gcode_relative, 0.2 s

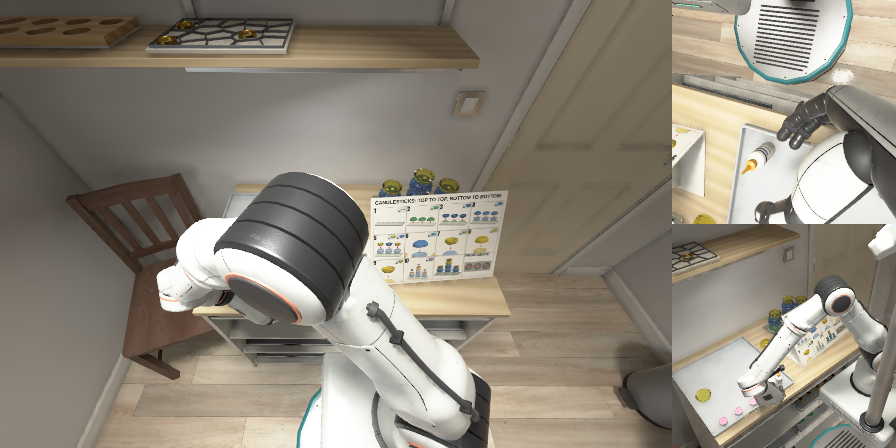R 370 283 136, 74 -55 -40, -52 -8 -85, 86, tips 21 13 176, 34 120 178, 9 121 178, -14 57 94, -31 56 84. Base. Head 0 50. Camera 17 158 828, 64 0 -77, 0 -100 0

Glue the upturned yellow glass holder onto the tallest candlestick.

G91 G1 X8.5 Y6.2 Z4.3 A4.8 B-2.5 C-5.4 S86.7
